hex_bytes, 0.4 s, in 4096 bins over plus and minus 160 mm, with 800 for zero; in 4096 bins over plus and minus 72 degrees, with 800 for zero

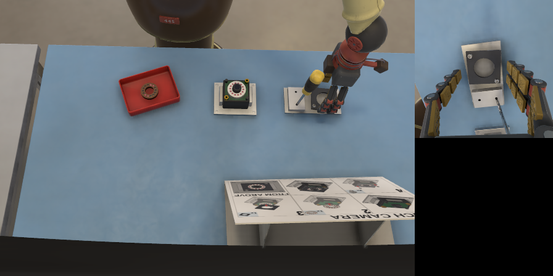R 340 977 500, 0 100 0, -10 0 -99, 85. Base. Camera 1029, 1 94 35, 100 -1 0

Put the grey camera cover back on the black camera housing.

80180A8EF8008008005B4800800800
